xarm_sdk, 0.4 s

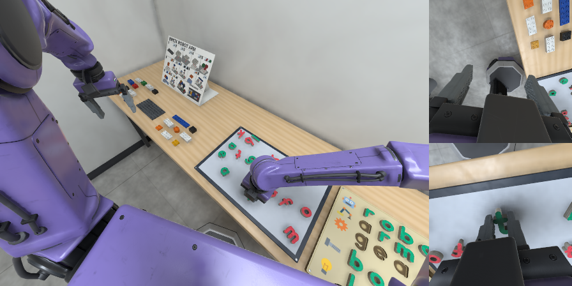R 317 -62 37, 0 0 -100, 39 92 0, 25. L 380 461 268, 0 0 -100, 57 -82 0, 94. Base. Camera 120 23 604, 56 18 -81, 31 -95 0
right.set_servo_cartesian([317.3, -62.1, 37.0, 179.9, 0.0, 157.0])
right.set_gripper_position(226)
left.set_servo_cartesian([379.7, 460.7, 268.4, 179.9, -0.1, 34.5])
left.set_gripper_position(850)
base.move(0.0, 0.0, 0.0)

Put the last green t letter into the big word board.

right.set_servo_cartesian([339.4, -155.2, 55.7, 179.8, 0.1, 130.1])
right.set_gripper_position(200)
left.set_servo_cartesian([379.8, 460.0, 268.5, 180.0, -0.1, 34.5])
